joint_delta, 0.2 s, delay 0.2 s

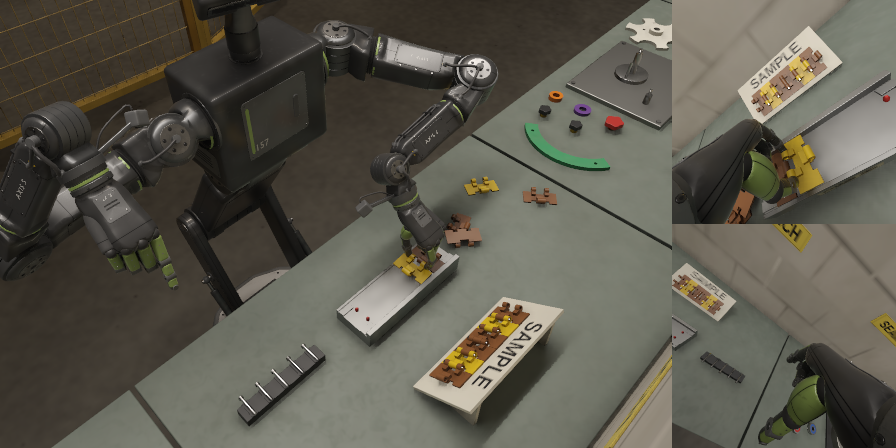R joints 35 83 25 120 97 -114 30, 296 -404 401, 0 0 -100, 100 0 0, 72, tips 15 -12 123, 15 106 124, 6 44 75, -10 40 66, -21 39 60. L joints 80 37 -104 125 34 -82 98, 424 97 61, 1 1 -100, -100 -2 -1, 22, tips 15 -21 124, 16 -71 125, 7 -45 63, -10 -43 56, -22 -42 51. Torso joints 460. Base. Camera 872 -555 1066, -49 45 -75, 70 72 -3

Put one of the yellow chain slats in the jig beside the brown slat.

R500501499500500502500499t500500500i500500500m500500500r500500500l500500500 L490511493491485515494485t501485496i502515496m500501501r500500500l500500500 B500500500
